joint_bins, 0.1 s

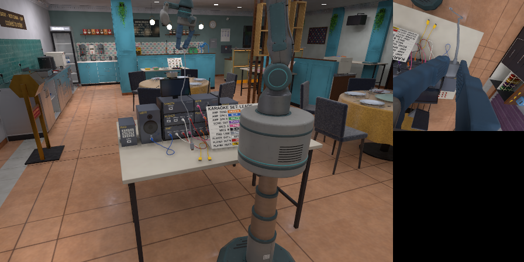R joints -64 2 99 -1 68 57, 241 434 1480, 9 18 -98, -15 98 16, 18. Torso joints 425. Base. Camera -1010 593 1511, 92 -18 -36, -19 -98 -1

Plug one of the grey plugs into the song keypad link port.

123 129 127 127 127 134 0 128 128 128 128
